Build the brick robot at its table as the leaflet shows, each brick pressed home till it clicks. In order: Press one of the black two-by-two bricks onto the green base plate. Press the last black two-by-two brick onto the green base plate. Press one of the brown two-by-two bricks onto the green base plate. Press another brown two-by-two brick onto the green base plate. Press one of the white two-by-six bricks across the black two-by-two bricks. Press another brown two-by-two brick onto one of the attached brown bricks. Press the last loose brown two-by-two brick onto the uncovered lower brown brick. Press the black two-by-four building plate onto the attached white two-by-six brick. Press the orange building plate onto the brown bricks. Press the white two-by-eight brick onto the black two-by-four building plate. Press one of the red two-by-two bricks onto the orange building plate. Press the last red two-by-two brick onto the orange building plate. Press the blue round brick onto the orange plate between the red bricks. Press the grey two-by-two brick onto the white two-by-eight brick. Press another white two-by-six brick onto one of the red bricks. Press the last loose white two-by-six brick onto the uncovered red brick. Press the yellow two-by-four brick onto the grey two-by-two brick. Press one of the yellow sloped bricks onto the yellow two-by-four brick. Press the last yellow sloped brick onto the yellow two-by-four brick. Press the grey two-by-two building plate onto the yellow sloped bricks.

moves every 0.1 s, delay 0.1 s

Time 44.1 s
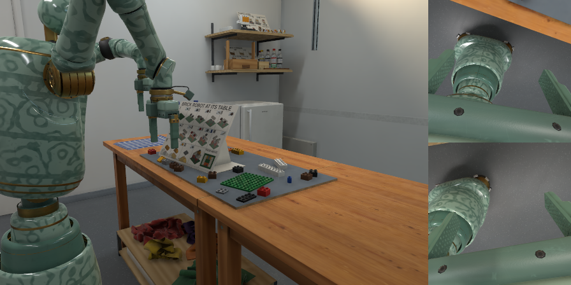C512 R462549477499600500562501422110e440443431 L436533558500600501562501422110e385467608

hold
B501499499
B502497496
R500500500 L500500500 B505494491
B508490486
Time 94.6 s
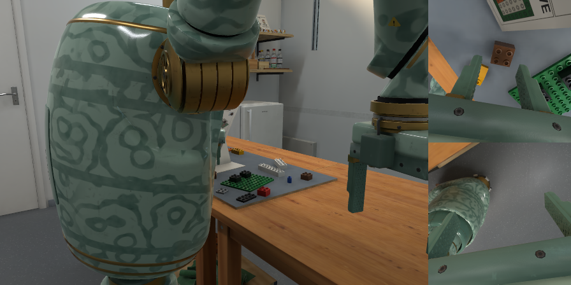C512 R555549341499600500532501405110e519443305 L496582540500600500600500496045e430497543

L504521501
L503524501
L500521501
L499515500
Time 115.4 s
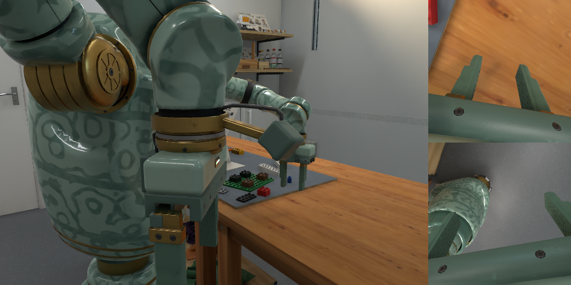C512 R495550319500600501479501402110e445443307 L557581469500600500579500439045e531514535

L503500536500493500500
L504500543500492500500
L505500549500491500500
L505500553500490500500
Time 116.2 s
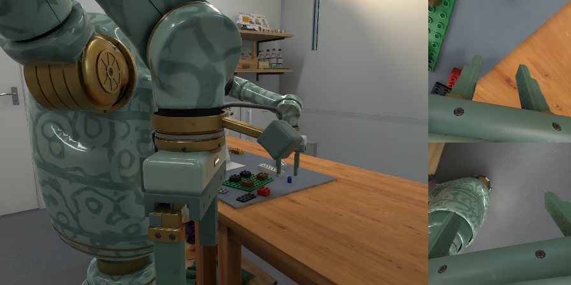C512 R495549319500600501479501402110e445443307 L561581506500600500592500460045e509505551

L505500554500490500500
L506500554501490500500
L506500553501490500500
L506500553500489500500
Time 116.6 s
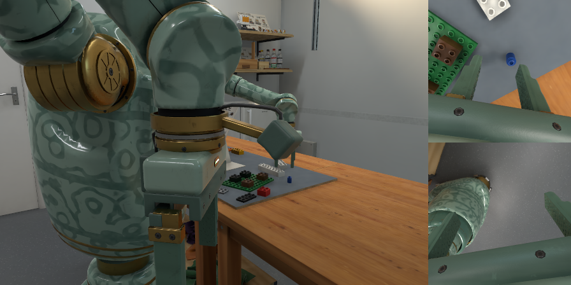C512 R495549319500600501479501402110e445443307 L564581529500600500597500474045e501501555

L505500554500489499500
L506500554501490499500
L506500553501490500500
L506500551501490500500
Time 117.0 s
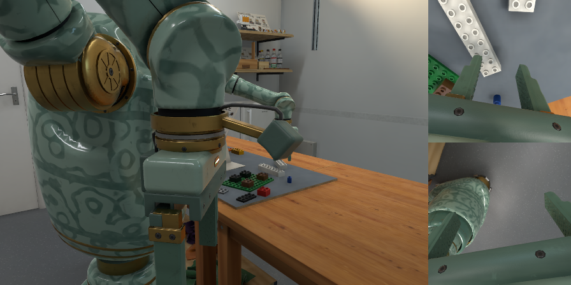C512 R495549319500600501479501402110e445443307 L566581552500600500599500490045e499500555

L506500544500492500500
L505500536500493500500
L505500528501495500500
L504500520501496500500
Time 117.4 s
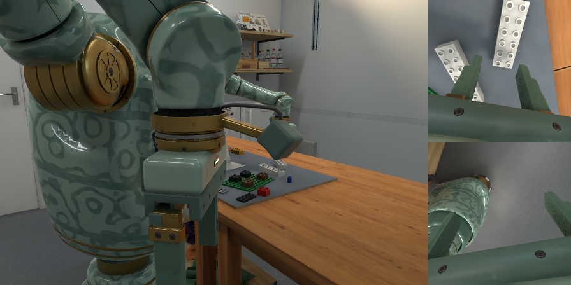C512 R495549319500600501479501402110e445443307 L569582571500600499600500503045e503503554

L503500511
hold
hold
hold
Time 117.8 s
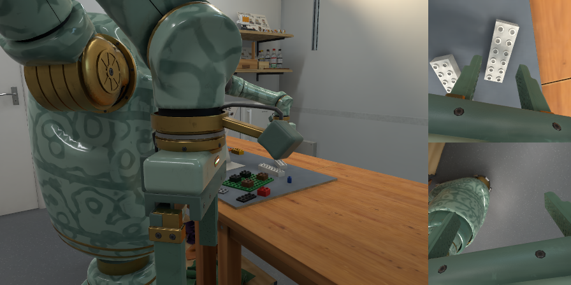C512 R495549319500600501479501402110e445443307 L570582577499600500600501506045e506504553

hold
hold
L499510501500500499500
L499520501
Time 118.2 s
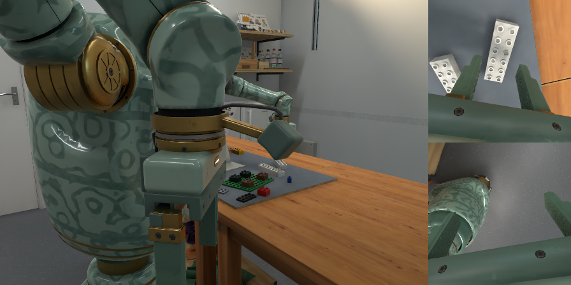C512 R495549319500600501479501402110e445443307 L570582577500600500600500506045e506504553

L499524500
L500521500
L500514500501499500500
L500508500
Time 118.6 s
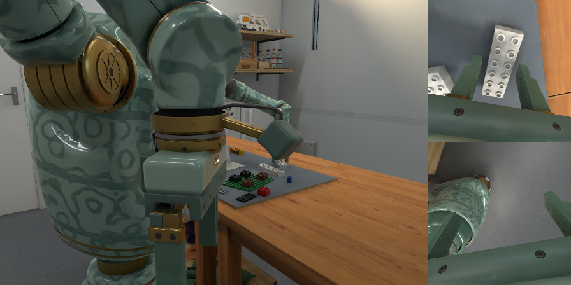C512 R495549319500600501479501402110e445443307 L570592577500600500600500506045e508508551

hold
hold
L500500500
L500500500500500500485
hold
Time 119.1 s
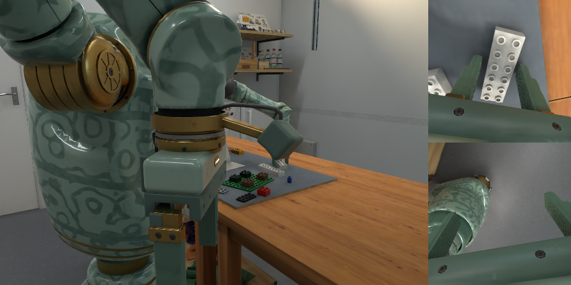C512 R495549319500600501479501402110e445443307 L570593577500600501600500507045e509509551

hold
hold
L499499500500500500490
L499499500500500500490
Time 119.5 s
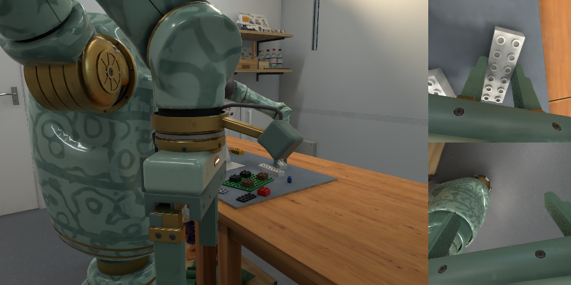C512 R495549319500600501479501402110e445443307 L570593577500600501600500507031e509509551

L500499500500500500490
L500500500
hold
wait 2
L499488500
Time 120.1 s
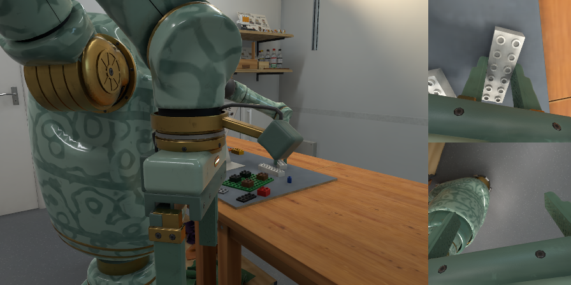C512 R495549319500600501479501402110e445443307 L570593577500600501600500507030e509509551

L499477498500501499500
L499472486500506499500
L499475473500512500500
L499482460499515501500
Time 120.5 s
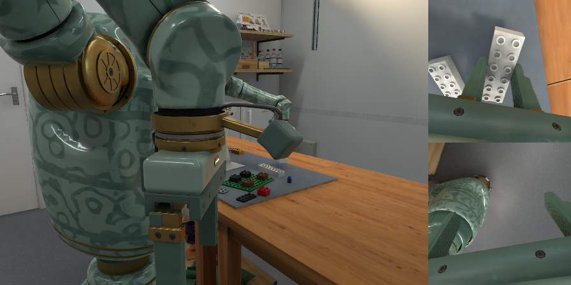C512 R495549319500600501479501402110e445443307 L570584573501600501600499501030e505504553

L499489452499517501500
L499493448499518501500
L498494448500517500500
L498496447499517500500
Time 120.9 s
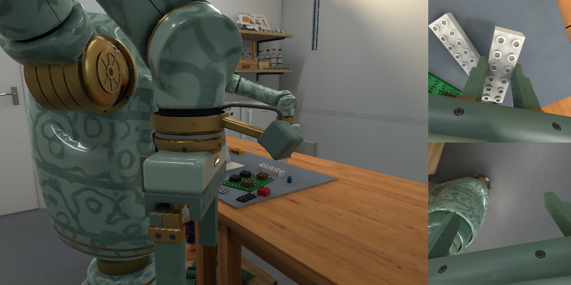C512 R495549319500600501479501402110e445443307 L569580553501600501597500476030e501501555

L498497447499518501500
L499497447499518501500
L499496447500518500500
L498496448500518500500
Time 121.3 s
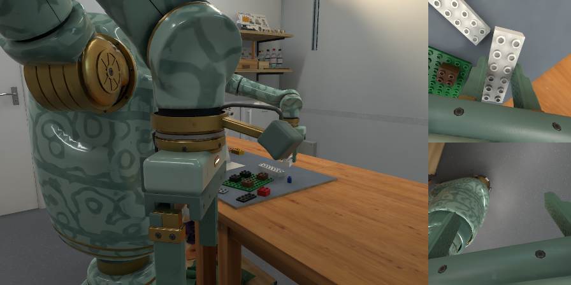C512 R495549319500600501479501402110e445443307 L569578531500600500588500452030e503502554

L499497448499518500500
L499497448499517500500
L499497448500517500500
L498496448500518500500e526510486
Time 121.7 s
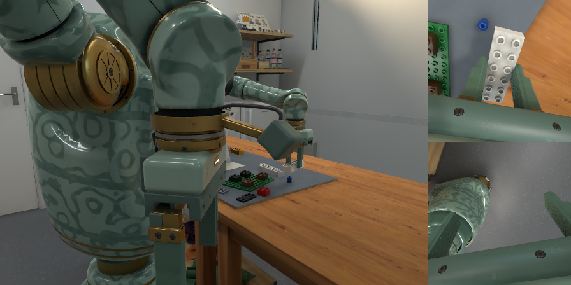C512 R495549319500600501479501402110e445443307 L568577508501600500572499431030e509506551

L498496448500518500500e529508483
L499496451500517500500
L499497454500515501500
L499498461500513501500
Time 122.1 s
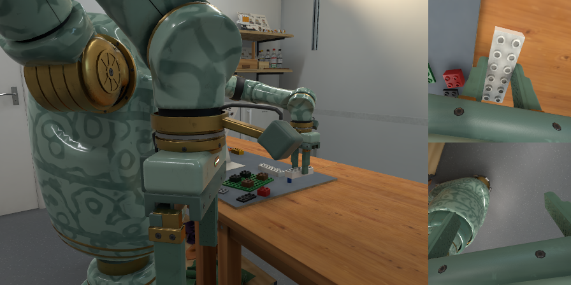C512 R495549319500600501479501402110e445443307 L567575487501600501552500415030e521510544

L499498470499510500500
L499498483499506500500
hold
hold
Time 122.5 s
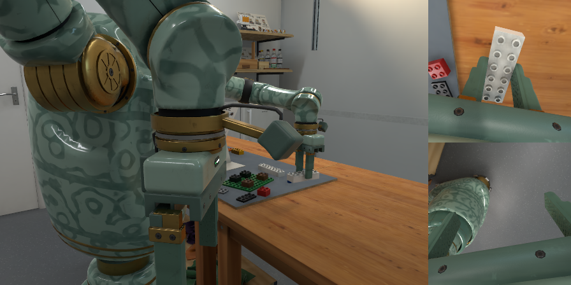C512 R495549319500600501479501402110e445443307 L567575476500600500541500409030e529513537

hold
B500500503
B500500514
B499499528
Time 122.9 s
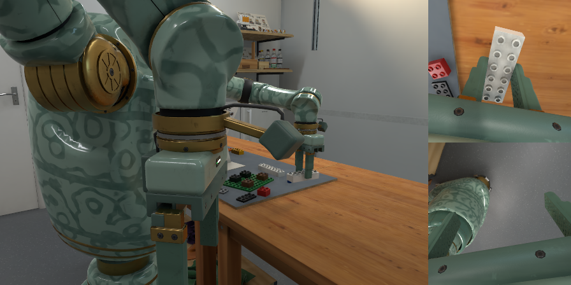C512 R495550320500600501479501402110e445443307 L567575477500600500542500409030e529513538

B499499542
B499500554
B499500564
B498499571
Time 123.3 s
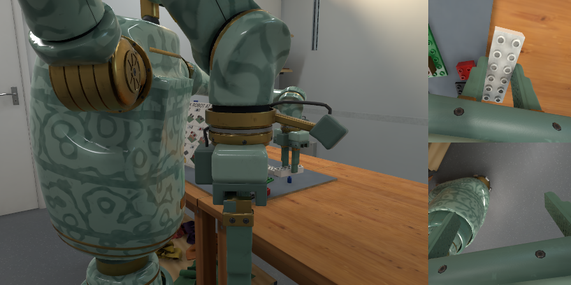C512 R509550328500600501493501400110e458443308 L558575493500600500554500416030e515513547

B498499574
L499499499 B498499573
B499499569
B499499562
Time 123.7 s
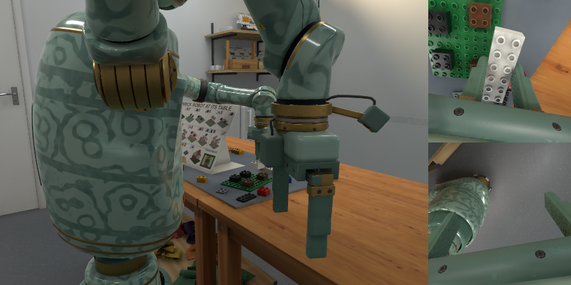C512 R528549344499600501515501401110e482443314 L540575516500600500571500429030e486513559

B499499552
B499500539
B499500524
B500500510
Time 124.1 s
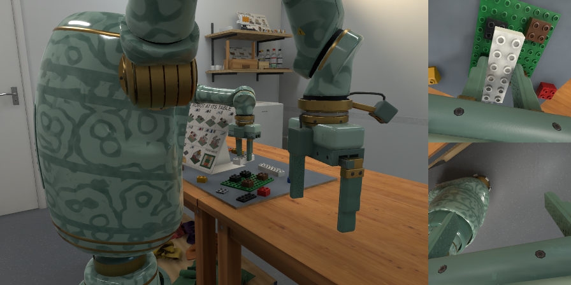C512 R538549356499600500528501404110e499443321 L526575529500600500580500440030e465513564

hold
hold
hold
L499501500
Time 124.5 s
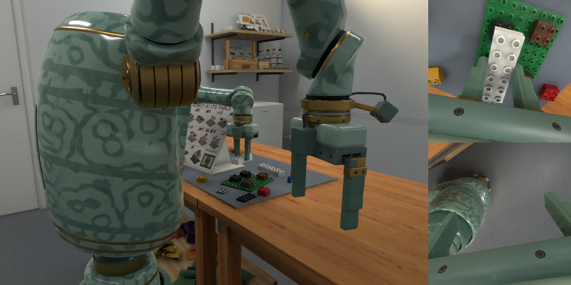C512 R538549357499600500529501404110e501443322 L525575529500600500580500440030e462513564

L499508500500502500500
L498515501500504500500
L497517501
L497515501500502499500
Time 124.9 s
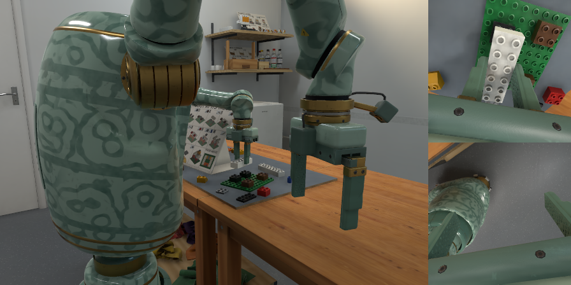C512 R538549357499600500529501404110e501443322 L525579530500600500578500438030e462514564

L499508500
L499502500
hold
hold
L499504500
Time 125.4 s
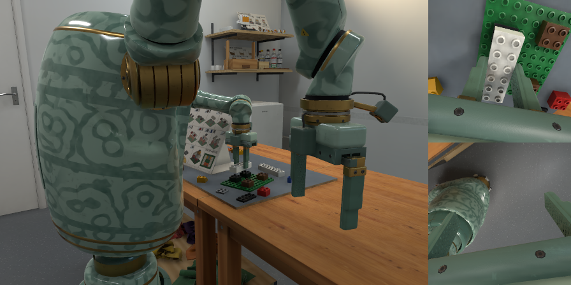C512 R538549357499600500529501404110e501443322 L524582530501600500577499437030e461515564

L499509500
L499509500
L499506500
L500504500
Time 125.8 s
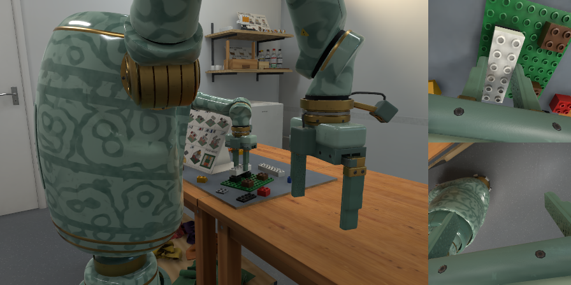C512 R538549357499600500529501404110e501443322 L524585530501600500577500437030e461516564

L500503500
hold
hold
L500505500
L500509500
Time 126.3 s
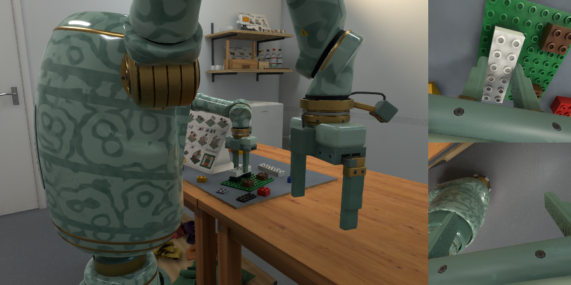C512 R538549357499600500529501404110e501443322 L524586530501600500577499437030e461517564

L500513500
L500516500
L500514500500500501500
hold
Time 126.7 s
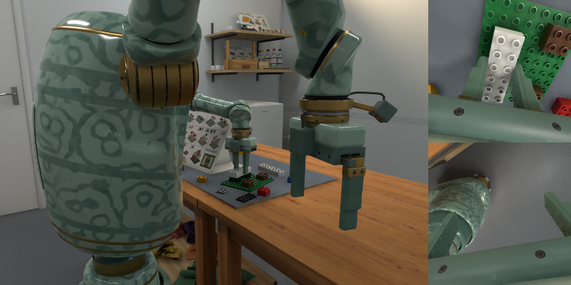C512 R538549357499600501529501404110e501443322 L524587530501600500577499437030e462517563

hold
L499507500
L499501500500500500515
L500499500
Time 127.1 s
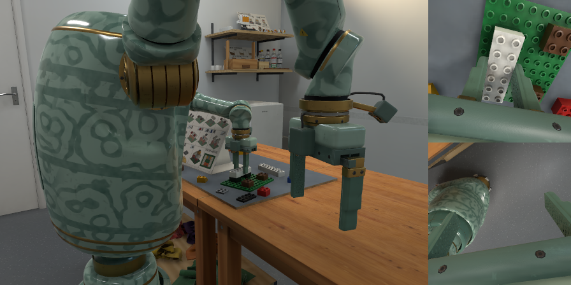C512 R538550357499600501529501404110e501443322 L524587530500600501577500437030e462517563

hold
hold
L499497500
L499488500
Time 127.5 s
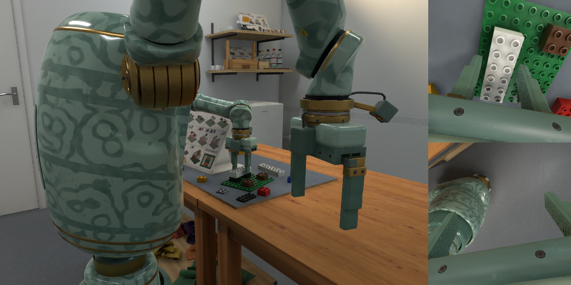C512 R538549357499600500529501404110e500443322 L524587530500600501577500436045e462517563

L496477502500499500496
L482478510500496500500
L467484519500494500500
L457493526499492501500
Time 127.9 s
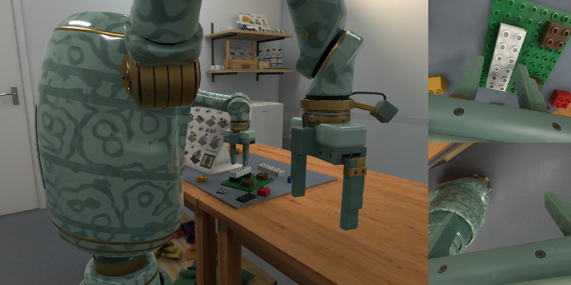C512 R538550357499600501529501404110e501443322 L521580532501600501579500438041e458513565

L453499528499492501500
L451502528500492500500
L451503528500492500500
L452504528500491500500
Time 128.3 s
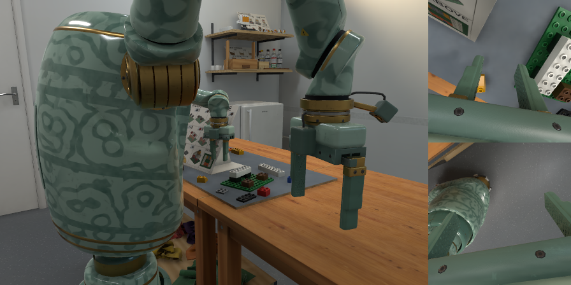C512 R538549357499600501529501404110e501443322 L502578543501600500585500448041e435504567

L452504528500492501500
L452504528500492501500
L454504527500492500500
L459504524500493500500e470483484
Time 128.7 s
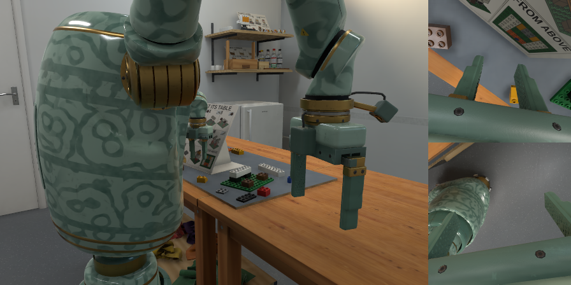C512 R538549357499600501529501404110e501443322 L481580556500600500591500459041e417493562

L466503520500494500500
L474502516500495500500
L480502512500497501500
L489501506500498501500
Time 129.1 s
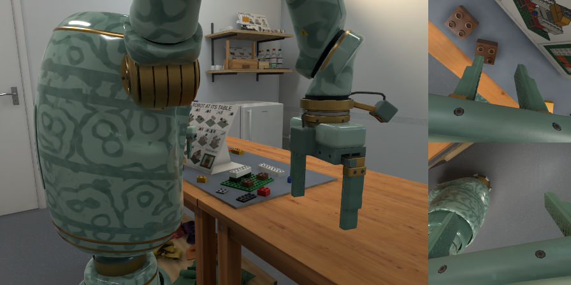C512 R538549357499600501529501404110e500443322 L466581565501600500595499467041e406486556

L496500502
hold
hold
L498510498501501500504
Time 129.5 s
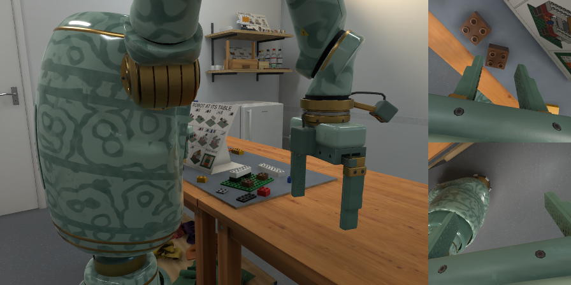C512 R538549357499600500529501404110e501443322 L463582566500600500595500469041e405485555

L496521497
L497524498
L499521499
L500515500
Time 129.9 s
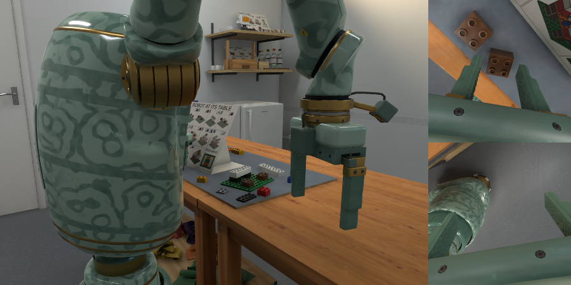C512 R538549357499600500529501404110e501443322 L462590566500600500595500468045e408487557

L500508500
L500503499
hold
hold
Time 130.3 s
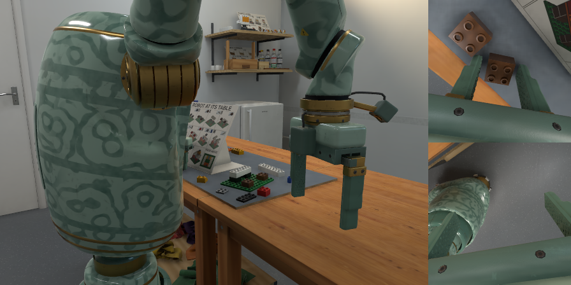C512 R538549357499600500529501404110e501443322 L462593565500600500595500468045e410489558

L500500500500500500485
hold
hold
hold
L499499500500500500490
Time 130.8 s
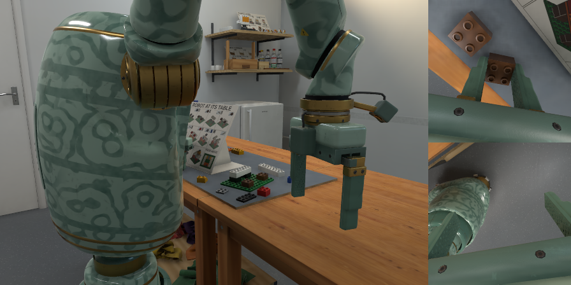C512 R538549357499600500529501404110e501443322 L463593565500600500595500468031e410489558

L499499500500500500490
L500499500500500500490
L500500500
L500500500
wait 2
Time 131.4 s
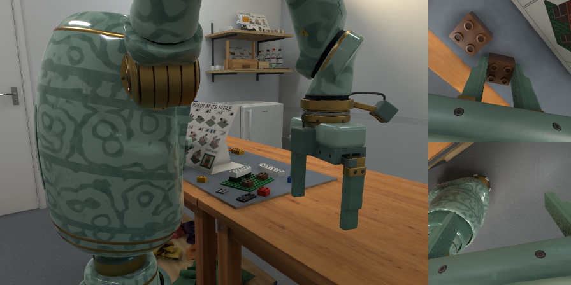C512 R538549357499600500529501404110e501443322 L462593565500600500595500468030e410489558

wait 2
L500488500
L501476499
L507468495500502500500e488492492
L516467490500504500500
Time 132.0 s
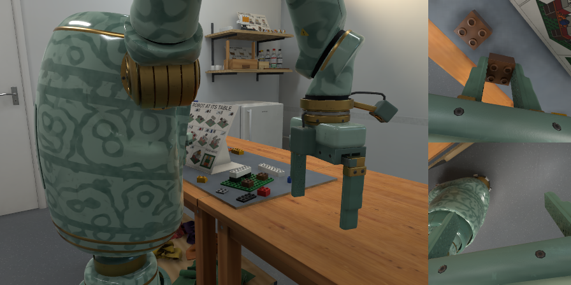C512 R538549357499600500529501404110e501443322 L463587565500600501595500468030e408487557

L529472484500505500500
L539481478500506500500
L545489475499506500500
L546494474499506500500
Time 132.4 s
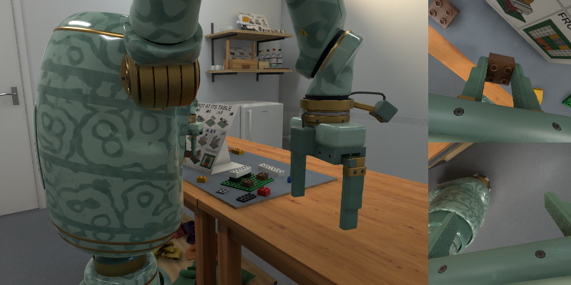C512 R538549357499600500529501404110e500443322 L476576557500600501592500461030e410488558

L546497474500506500500
L546499475500506500500
L547499476500506500500
L548499476500506499500
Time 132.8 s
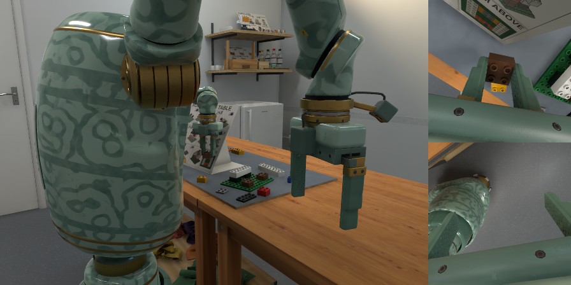C512 R538549357499600500529501404110e500443322 L496575547499600500588501453030e427499565

L548499478500506499500
L548499479500506499500e552520499
L549499481500506500500e553515496
L549499483500506500500
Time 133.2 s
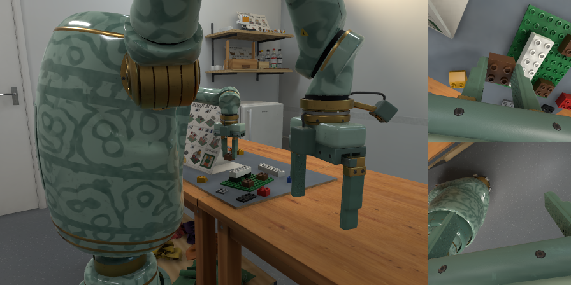C512 R538549357499600500529501404110e500443322 L517575537500600500584500445030e448510566

L549500484500506499500
L547502486500505499500
L540506489500504499500
L530510492500504499500
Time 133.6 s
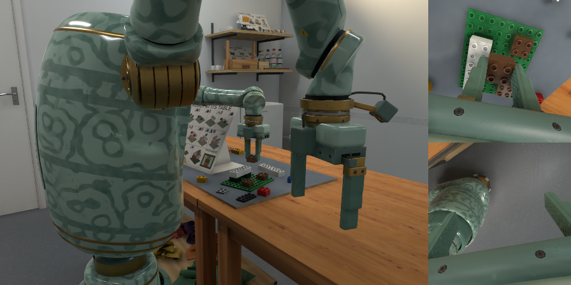C512 R538549357499600500529501404110e500443322 L537576530499600500579500439030e470515562

L517515496
L507517499
L501511500500501499500
hold
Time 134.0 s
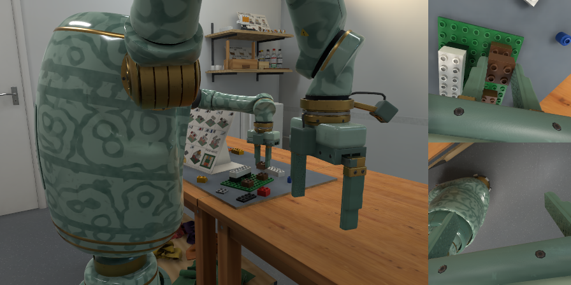C512 R538549357499600500529501404110e500443322 L544582529500600500577500436030e478519557

hold
L499500500
hold
hold
L499500500
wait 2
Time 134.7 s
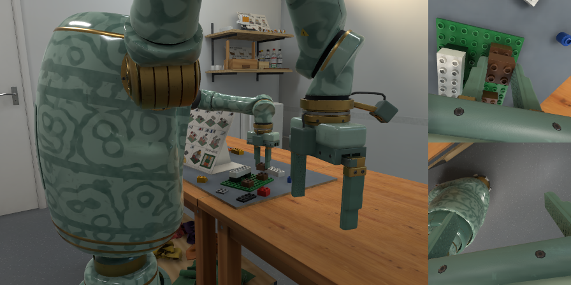C512 R538549357499600500529501404110e500443322 L544582529500600500577500436030e478519558

hold
L500504500
L500508500501499500500
L500508500
L500506500500500500500
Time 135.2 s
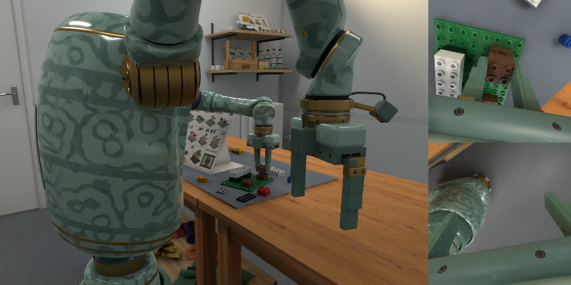C512 R538549357499600500529501404110e500443322 L544585529500600500577500436030e478520557

L500504500
L499503500
hold
hold
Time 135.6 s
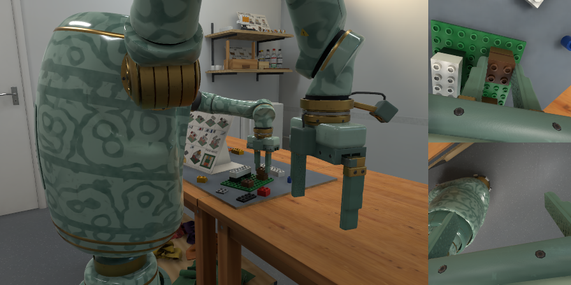C512 R538549357499600500529501404110e500443322 L544586529500600500577500436030e478521557

L499504500
L499507500
L499510500
L499512500
L499510500
